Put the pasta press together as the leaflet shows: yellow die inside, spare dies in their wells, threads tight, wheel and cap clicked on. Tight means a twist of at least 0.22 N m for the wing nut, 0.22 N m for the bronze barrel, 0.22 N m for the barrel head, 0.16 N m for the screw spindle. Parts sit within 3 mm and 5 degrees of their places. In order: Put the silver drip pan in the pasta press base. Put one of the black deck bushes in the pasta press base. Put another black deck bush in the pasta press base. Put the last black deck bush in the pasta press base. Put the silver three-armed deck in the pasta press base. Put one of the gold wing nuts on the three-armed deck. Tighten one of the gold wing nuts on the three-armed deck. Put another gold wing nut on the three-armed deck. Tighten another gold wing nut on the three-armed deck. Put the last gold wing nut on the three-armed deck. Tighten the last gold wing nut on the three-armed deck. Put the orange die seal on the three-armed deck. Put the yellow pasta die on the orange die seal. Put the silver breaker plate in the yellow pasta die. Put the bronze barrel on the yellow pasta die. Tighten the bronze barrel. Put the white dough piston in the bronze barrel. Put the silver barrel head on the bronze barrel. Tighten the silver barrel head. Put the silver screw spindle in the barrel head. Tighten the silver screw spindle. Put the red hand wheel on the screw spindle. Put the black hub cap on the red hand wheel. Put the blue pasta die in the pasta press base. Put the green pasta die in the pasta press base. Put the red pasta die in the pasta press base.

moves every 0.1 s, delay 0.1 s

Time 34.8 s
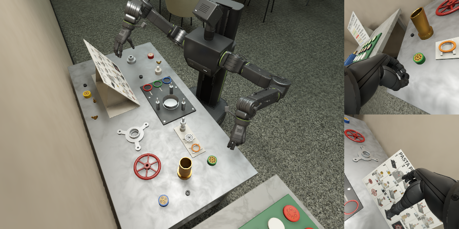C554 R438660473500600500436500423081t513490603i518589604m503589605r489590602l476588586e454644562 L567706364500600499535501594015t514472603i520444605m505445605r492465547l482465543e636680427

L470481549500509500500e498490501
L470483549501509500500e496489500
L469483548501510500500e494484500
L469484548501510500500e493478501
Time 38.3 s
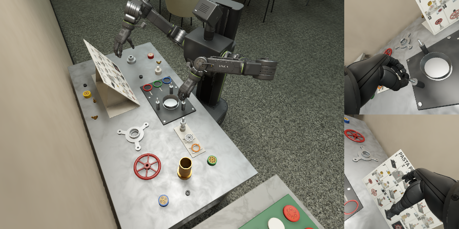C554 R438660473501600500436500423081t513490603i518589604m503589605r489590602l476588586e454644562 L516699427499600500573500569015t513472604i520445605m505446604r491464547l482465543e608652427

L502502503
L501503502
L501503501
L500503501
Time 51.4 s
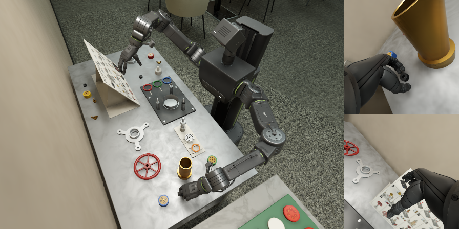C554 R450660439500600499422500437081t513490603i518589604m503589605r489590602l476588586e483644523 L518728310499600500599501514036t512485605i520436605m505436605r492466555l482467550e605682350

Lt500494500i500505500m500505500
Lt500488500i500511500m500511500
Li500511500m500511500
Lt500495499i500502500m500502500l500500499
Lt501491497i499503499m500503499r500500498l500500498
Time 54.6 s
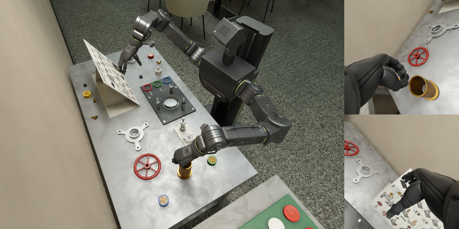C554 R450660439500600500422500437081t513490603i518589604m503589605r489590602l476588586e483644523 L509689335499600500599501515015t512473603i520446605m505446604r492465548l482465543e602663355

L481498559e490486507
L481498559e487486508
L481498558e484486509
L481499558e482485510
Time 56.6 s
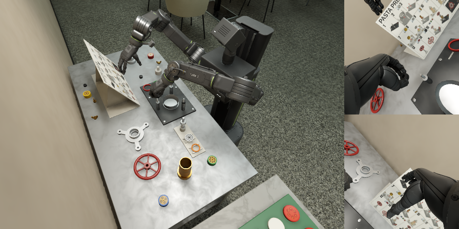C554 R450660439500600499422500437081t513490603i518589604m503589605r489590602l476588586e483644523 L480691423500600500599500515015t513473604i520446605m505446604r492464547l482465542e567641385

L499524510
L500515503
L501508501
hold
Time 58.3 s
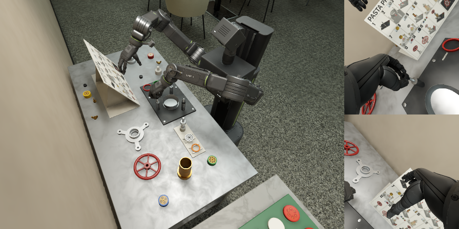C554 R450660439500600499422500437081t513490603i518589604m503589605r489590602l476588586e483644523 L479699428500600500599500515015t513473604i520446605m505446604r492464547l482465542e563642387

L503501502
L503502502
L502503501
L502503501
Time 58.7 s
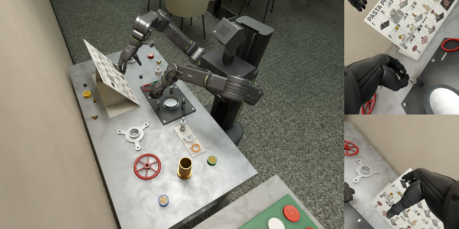C554 R450660439500600499422500437081t513490603i518589604m503589605r489590602l476588586e483644523 L480699428500600500599500515015t512473604i520446604m504446604r491464547l482464542e563642387

L501503500
L501503500
L501503500
L502503500
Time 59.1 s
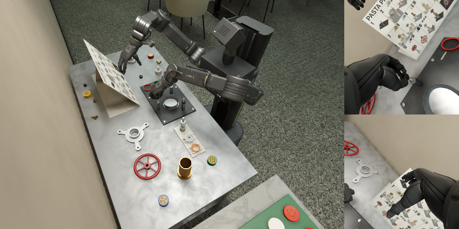C554 R450660439500600499422500437081t513490603i518589604m503589605r489590602l476588586e483644523 L480701428500600500599500515015t512473604i520446604m504446604r491464547l482464542e563643387

L502502500
L502502500
L502502500t502489497i499506499m500506498
L502503500
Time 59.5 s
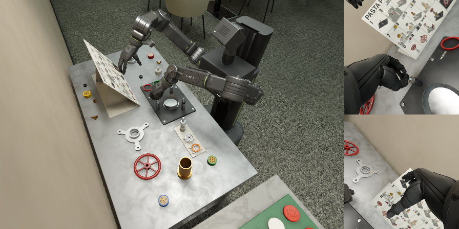C554 R450660439500600499422500437081t513490603i518589604m503589605r489590602l476588586e483644523 L480702428500600500599500515015t512473604i521446604m504446604r491464547l482464542e563643387

L502504500
L501498500
hold
hold
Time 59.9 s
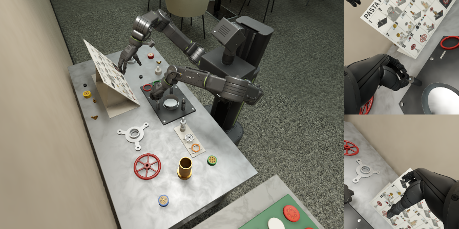C554 R450660439501600499422500437081t513490603i518589604m503589605r489590602l476588586e483644523 L480702429500600500599500515015t513473604i521446605m504446604r491464547l482464542e562643387

L502498499
hold
hold
hold
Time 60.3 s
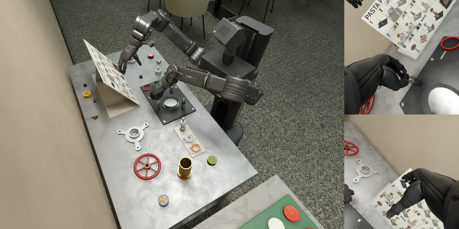C554 R450660439500600499422500437081t513490603i518589604m503589605r489590602l476588586e483644523 L480702428500600500599500515015t513473604i521446605m504446604r491464547l482464542e563643387

L502500500i498507498
L502501500
L502502500
L502503500
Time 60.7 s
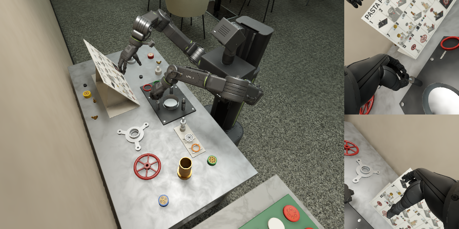C554 R450660439500600499422500437081t513490603i518589604m503589605r489590602l476588586e483644523 L480702428499600500599501515015t513473604i520446605m504446604r491464547l482464542e563643387

hold
L502503500
hold
L502502500
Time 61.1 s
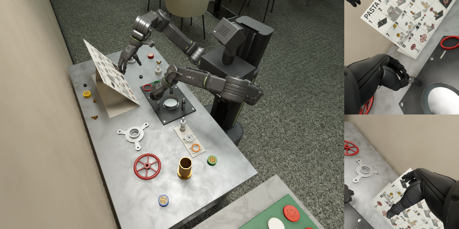C554 R450660439500600499422500437081t513490603i518589604m503589605r489590602l476588586e483644523 L480703429499600500599501515015t513473604i520446605m504446604r491464547l482464542e562643387

L502502500
L502502500
L502503500
Lt500490497i499508497
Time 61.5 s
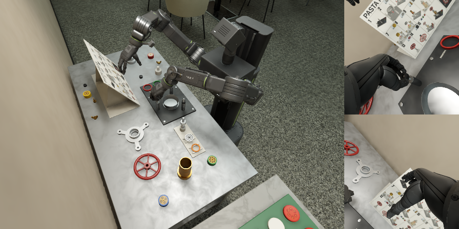C554 R450660439500600499422500437081t513490603i518589604m503589605r489590602l476588586e483644523 L480704429499600500599501515015t513473604i520446605m504446604r491464547l482464542e562643387

L502503499
hold
L502503499
hold
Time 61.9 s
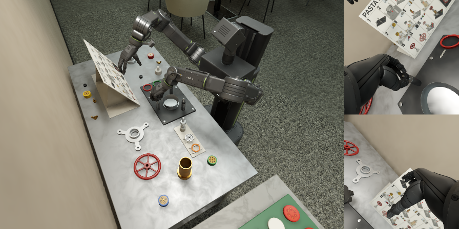C554 R450660439500600499422500437081t513490603i518589604m503589605r489590602l476588586e483644523 L480704428499600500599501515015t513473604i520446605m504446604r491464547l482464542e562644386

hold
hold
L502501500
hold
hold
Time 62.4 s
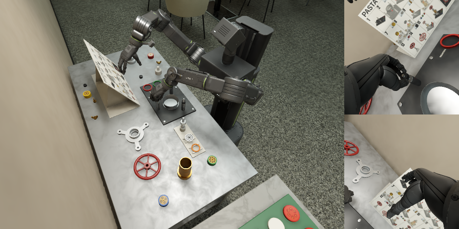C554 R450660439500600499422500437081t513490603i518589604m503589605r489590602l476588586e483644523 L480705428499600500599501515014t513473604i520446605m504446604r491464547l482464542e562644386

L502501500
L502501500
hold
L502501500
L502502500
hold
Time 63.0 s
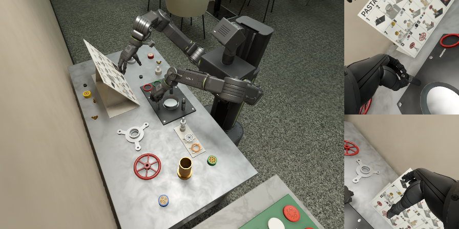C554 R450660439500600499422500437081t513490603i518589604m503589605r489590602l476588586e483644523 L480705429499600500599501515014t513473604i520446605m504446604r491464547l482464542e562644386

L502502499
L502502499
hold
L502501500
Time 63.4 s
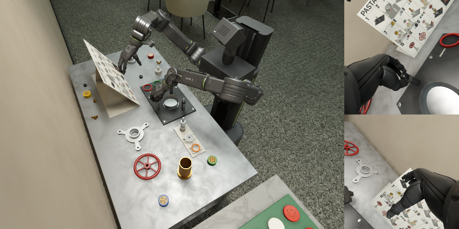C554 R450660439500600499422500437081t513490603i518589604m503589605r489590602l476588586e483644523 L480706428499600500599501515014t513473604i520446605m504446604r491464547l482464542e562644386

L502501500
hold
L502501500
L502501500t499490497
L502502500
hold
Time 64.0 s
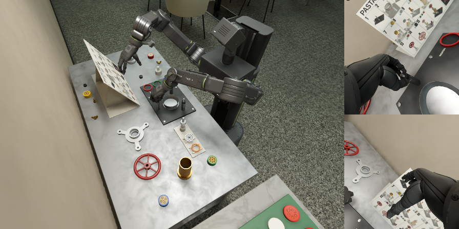C554 R450660439500600499422500437081t513490603i518589604m503589605r489590602l476588586e483644523 L480707429499600500599501515014t512473604i521446605m504446604r491464547l482464542e561644386

hold
hold
hold
L502501499
hold
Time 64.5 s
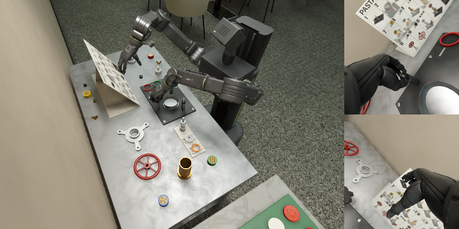C554 R450660439500600499422500437081t513490603i518589604m503589605r489590602l476588586e483644523 L480707429499600500599500515014t511473604i521446605m504446605r491464547l482464542e561644386

hold
L502501499
hold
L502501500
hold
L502501500t501490497i498509497m501507497
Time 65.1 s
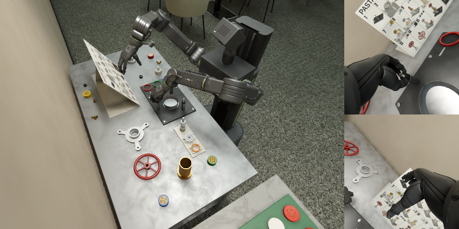C554 R450660439500600499422500437081t513490603i518589604m503589605r489590602l476588586e483644523 L480708429499600500599500515014t511473604i521446605m504446605r491464547l482464542e561645386

hold
L502501499
hold
L502501500
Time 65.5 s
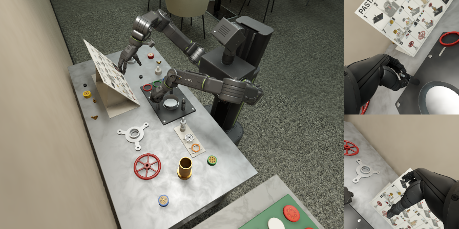C554 R450660439500600499422500437081t513490603i518589604m503589605r489590602l476588586e483644523 L480708428499600500599501515015t512473604i520446605m505446604r491464547l482464542e561645386

hold
L502501500
hold
L502501500
hold
L502501500t502490497
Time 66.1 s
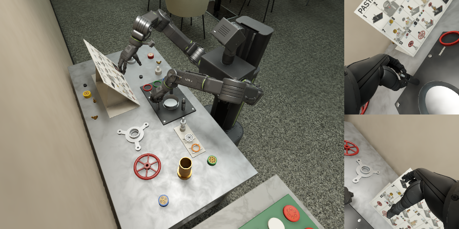C554 R450660439500600499422500437081t513490603i518589604m503589605r489590602l476588586e483644523 L480709428499600500599501515015t512473604i520446605m506446604r491464547l482464542e561645386

hold
L502501500
L502501500
hold
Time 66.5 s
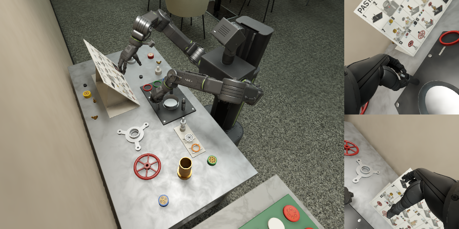C554 R450660439500600499422500437081t513490603i518589604m503589605r489590602l476588586e483644523 L480709428499600500599501515015t513473604i520446605m506446604r491464547l482464542e561645386

L502501500
hold
L502501500
hold
L502501500
hold
L502501500m500506498
hold
L502502500
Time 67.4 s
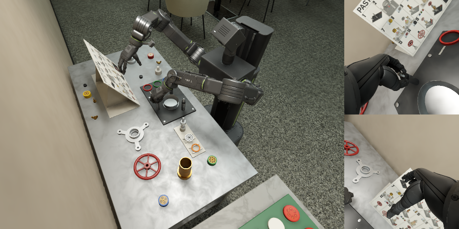C554 R450660439500600499422500437081t513490603i518589604m503589605r489590602l476588586e483644523 L480709428499600500599501515015t513473604i520446605m506446604r491464547l482464542e561645386

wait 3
L501502500
hold
L501501500
hold
L502500500
L502499500
L501499500
L502498501
L503499501
hold
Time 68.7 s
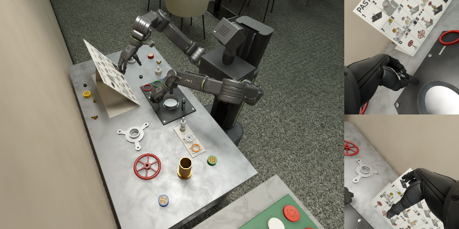C554 R450660439501600499422500437081t513490603i518589604m503589605r489590602l476588586e483644523 L480709429500600500599500515015t513474604i520446604m506446604r491464547l482464542e560645386

L503501500
L501501500
L501502500
L501502500
L501503500
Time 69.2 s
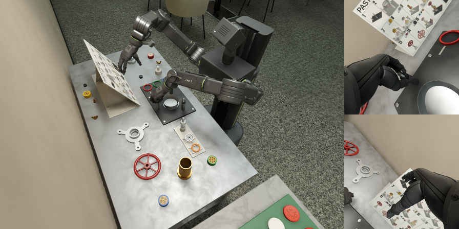C554 R450660439500600499422500437081t513490603i518589604m503589605r489590602l476588586e483644523 L480710429499600500599501515015t513474604i520447604m506447604r491464547l482464542e560645386

hold
L502502500
L503501499
L502501499
hold
L501501499
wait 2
L502500499
L502500498
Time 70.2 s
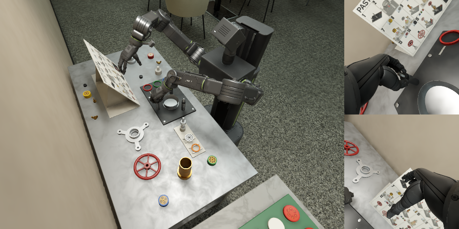C554 R450660439500600499422500437081t513490603i518589604m503589605r489590602l476588586e483644523 L480710428499600500599501515015t513474604i520447604m506447604r491464547l482464542e560646386

hold
L501499498
L501499500
hold
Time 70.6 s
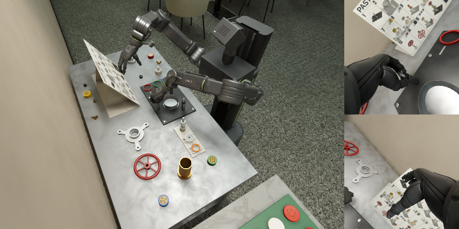C554 R450660439500600499422500437081t513490603i518589604m503589605r489590602l476588586e483644523 L480709428500600500599500515015t513474604i520446604m506447604r491464547l482464542e560646386

L501501501
hold
L501502500
L501502500
hold
L501501500
L501500502
hold
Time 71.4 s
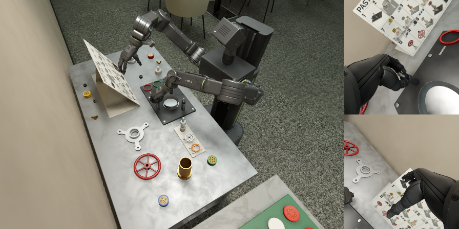C554 R450660439500600499422500437081t513490603i518589604m503589605r489590602l476588586e483644523 L479710428499600500599501515015t513474604i520447604m506447604r491464547l482464542e560646386

L501499501t501488496i498507498m500505498
L502498501
L502499502
L503498502
L504498501
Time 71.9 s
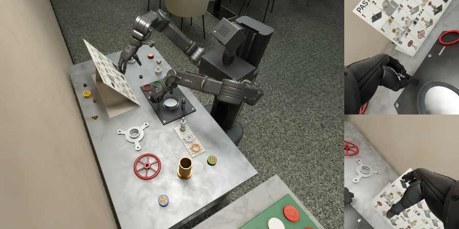C554 R450660439500600499422500437081t513490603i518589604m503589605r489590602l476588586e483644523 L479709429500600500599500515015t512474604i519447604m506447604r491464547l482464542e560646386

L502498500
L501500500
L500501500
L500502500
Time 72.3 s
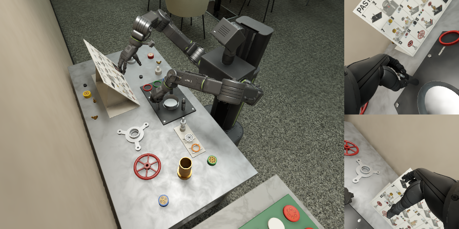C554 R450660439501600499422500437081t513490603i518589604m503589605r489590602l476588586e483644523 L480709429500600500599500515015t512473604i519446605m506446604r491464547l482464542e560646386

L501502500t503489498
L501503500
L502502500
L503502501
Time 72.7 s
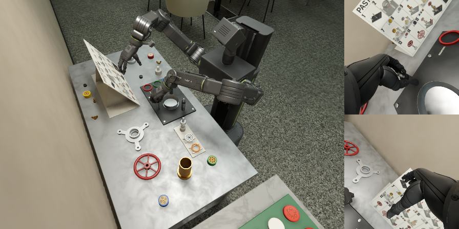C554 R450660439500600499422500437081t513490603i518589604m503589605r489590602l476588586e483644523 L479710429499600500599501515015t512474604i519447604m506446604r491464547l482464542e560646386

L504500500
hold
L502500499
L501501499
hold
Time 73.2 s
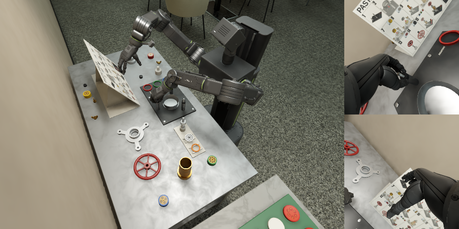C554 R450660439501600499422500437081t513490603i518589604m503589605r489590602l476588586e483644523 L480709429499600500599501515015t513473604i519446605m506446604r491464547l482464542e560646386

L501502500
hold
L502501499
L504500498
hold
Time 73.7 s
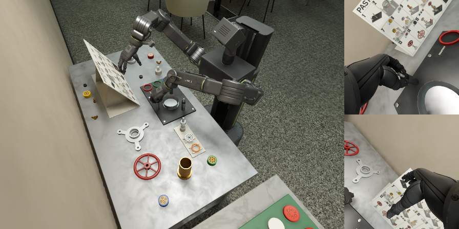C554 R450660439500600499422500437081t513490603i518589604m503589605r489590602l476588586e483644523 L480710429499600500599501515015t513474605i519446605m506446604r491464547l482464542e560646386

L503499498t501488496i499508498m499506498
L501499500
L501500500
L501501500
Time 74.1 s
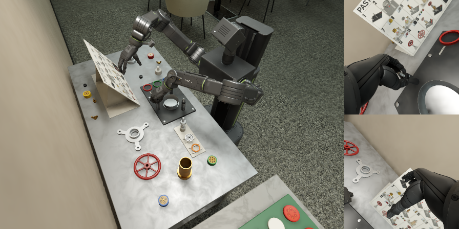C554 R450660439500600499422500437081t513490603i518589604m503589605r489590602l476588586e483644523 L480709428499600500599500515015t514473604i520445605m505446604r491464547l482464542e561646385

L501502500
hold
Lt499489496
L502502499
L502500498
L501500497
hold
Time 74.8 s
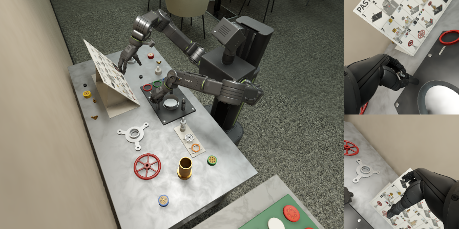C554 R450660439500600499422500437081t513490603i518589604m503589605r489590602l476588586e483644523 L480710428499600500599501515015t513473604i520446605m505447604r491464547l482464542e560646385

L501499499
hold
hold
L501500499
L501501499
L501502499
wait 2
L501501498
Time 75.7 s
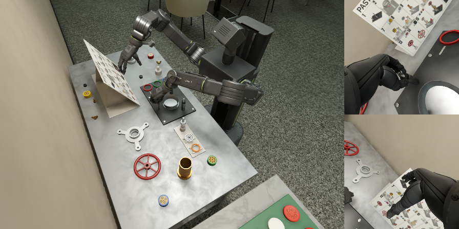C554 R450660439500600499422500437081t513490603i518589604m503589605r489590602l476588586e483644523 L480710428499600500599501515015t513474604i520446605m505447604r491464547l482464542e560646385

L500499499
hold
L501500500
L501501500
Lt499488497m500504499
L501502500
hold
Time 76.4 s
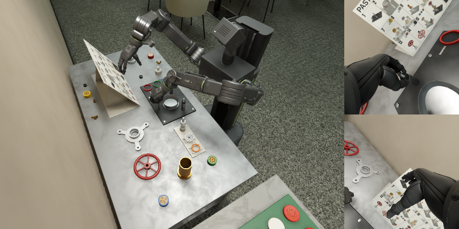C554 R450660439500600499422500437081t513490603i518589604m503589605r489590602l476588586e483644523 L479710428499600500599501515015t512474604i520447605m505447604r491464547l482464542e560646385

L501501500
L501500501
hold
L501499502
L502499502
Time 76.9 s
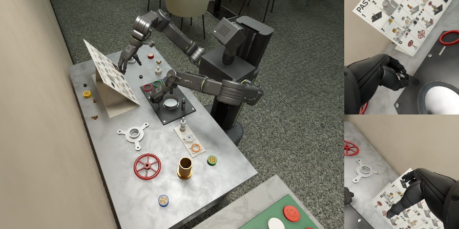C554 R450660439500600499422500437081t513490603i518589604m503589605r489590602l476588586e483644523 L479710429500600500599500515015t511474604i520447605m505447604r491464547l482464542e560646386

L503498501
L504498501t503487496
hold
L503499500
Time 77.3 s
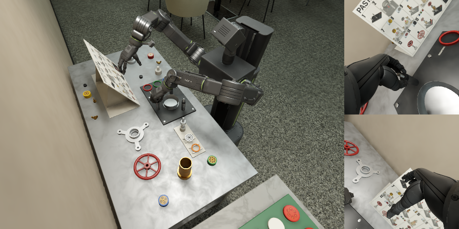C554 R450660439501600499422500437081t513490603i518589604m503589605r489590602l476588586e483644523 L480709429500600500599500515015t510474604i520447605m505446605r491464547l482464542e560646386

L501501500
Lt502489497m500507497
L501502500
L501503500
